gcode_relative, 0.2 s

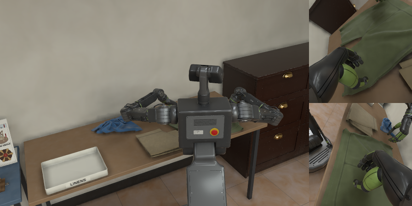R 421 -194 91, 0 0 -100, -14 99 0, 35, tips 14 22 124, 21 72 125, 4 72 125, -12 73 122, -28 74 110. L 498 173 102, 0 0 -100, -51 86 0, 38, tips 15 -20 124, 21 -73 125, 4 -74 125, -12 -74 122, -28 -75 109. Base. Camera -1391 150 1166, 89 7 -45, 5 -100 -6

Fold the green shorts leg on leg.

T1 G91 G1 X-22.4 Y27.5 Z-0.8 A-0.3 B-0.2 C3.1 S35.6
T2 G91 G1 X29.9 Y18.1 Z-2.5 A-0.2 B0.3 C0.6 S38.6
